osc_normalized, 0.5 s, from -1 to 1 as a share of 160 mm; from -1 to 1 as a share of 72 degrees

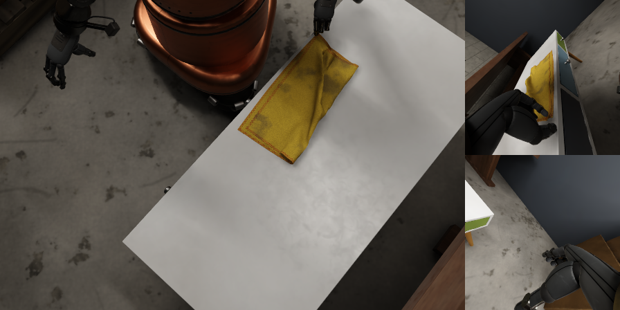R 487 82 715, 0 0 -100, 100 0 0, 81, tips 13 -10 103, 18 89 104, 3 90 105, -11 90 102. L -71 366 472, 15 10 -98, -84 -52 -18, 8, tips 13 -24 104, 13 -54 105, 5 -37 61, -8 -34 55. Camera 595 685 1678, -18 -20 -96, -66 75 -3

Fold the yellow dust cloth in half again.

[0.000, 0.000, 0.000, 0.000, 0.000, 0.000, -1.00, 0.000, 0.000, 0.000, 0.000, 0.000, 0.000, 0.000, 0.000, 0.000, 0.000, 0.000, 0.000, 0.185, 0.069, 0.360, -0.060, 0.112, -0.036, 0.82, -0.002, -0.011, 0.001, 0.001, 0.006, -0.001, 0.000, 0.000, 0.000, 0.000, 0.000, 0.000]
